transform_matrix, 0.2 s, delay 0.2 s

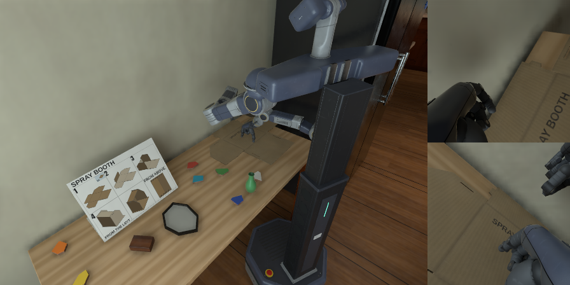R 465 44 41, 0 0 -100, 91 41 0, 52, tips 15 1 125, 15 92 127, 6 44 74, -10 41 66, -22 39 60. L 616 96 116, -19 1 -98, -98 5 19, 29, tips 16 -16 107, 16 -77 108, 6 -44 74, -10 -40 66, -22 -39 60. Base. Camera -638 678 946, 76 -28 -59, -39 -92 -7
right matrix: -0.408 0.913 -0.003 0.465 0.913 0.408 -0.001 0.044 0.000 -0.003 -1.000 0.041; gripper: 0.052; thumb: 0.015 0.001 0.125; index: 0.015 0.092 0.127; middle: 0.006 0.044 0.074; ring: -0.010 0.041 0.066; little: -0.022 0.039 0.060
left matrix: -0.050 -0.981 -0.189 0.616 -0.999 0.048 0.015 0.096 -0.005 0.190 -0.982 0.116; gripper: 0.029; thumb: 0.016 -0.016 0.107; index: 0.016 -0.077 0.108; middle: 0.006 -0.044 0.074; ring: -0.010 -0.040 0.066; little: -0.022 -0.039 0.060
base: 0.000 0.000 0.000

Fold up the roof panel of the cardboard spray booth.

right matrix: -0.407 0.913 -0.002 0.463 0.913 0.407 0.004 0.043 0.004 -0.001 -1.000 0.014; gripper: 0.054; thumb: 0.015 0.000 0.125; index: 0.015 0.097 0.125; middle: 0.006 0.044 0.075; ring: -0.010 0.040 0.066; little: -0.021 0.039 0.060
left matrix: -0.057 -0.973 -0.224 0.627 -0.998 0.056 0.012 0.068 0.001 0.224 -0.975 0.070; gripper: 0.019; thumb: 0.017 -0.026 0.105; index: 0.018 -0.068 0.105; middle: 0.006 -0.044 0.072; ring: -0.010 -0.040 0.064; little: -0.021 -0.039 0.058
